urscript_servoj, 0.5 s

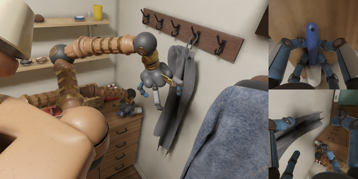R joints -43 110 44 133 67 91 -12, 426 -461 562, 34 -33 -88, 5 94 -33, 131, tips 0 -76 179, 75 0 179, 0 75 179, -76 0 178. L joints -21 80 -105 32 -105 72 134, 844 -200 29, 33 18 -93, 23 94 26, 37, tips 0 28 180, 30 -2 180, 0 -28 179, -28 0 179. Torso joints 334. Camera -246 -443 1002, 82 14 -55, 22 -97 9
servoj([-0.7480, 1.9173, 0.7613, 2.3156, 1.1679, 1.5864, -0.2114]) # right
rq_move(84) # right
set_thumb([0.000, -0.076, 0.179]) # right
set_index([0.075, 0.000, 0.179]) # right
set_middle([0.000, 0.075, 0.179]) # right
set_ring([-0.076, 0.000, 0.178]) # right
servoj([-0.3687, 1.3991, -1.8283, 0.5542, -1.8411, 1.2517, 2.3380]) # left
rq_move(207) # left
set_thumb([0.000, 0.028, 0.180]) # left
set_index([0.030, -0.002, 0.180]) # left
set_middle([0.000, -0.028, 0.179]) # left
set_ring([-0.028, 0.000, 0.179]) # left
set_torso([0.334])

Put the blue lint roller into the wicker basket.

rq_move(83) # right
set_thumb([0.000, -0.075, 0.179]) # right
set_index([0.076, 0.000, 0.179]) # right
set_middle([0.000, 0.076, 0.179]) # right
set_ring([-0.077, 0.000, 0.178]) # right
servoj([-0.3467, 1.4315, -1.8243, 0.6032, -1.8368, 1.2812, 2.3512]) # left
rq_move(255) # left
set_thumb([0.000, -0.004, 0.160]) # left
set_index([-0.014, 0.000, 0.150]) # left
set_middle([0.000, 0.015, 0.150]) # left
set_ring([0.014, 0.000, 0.150]) # left
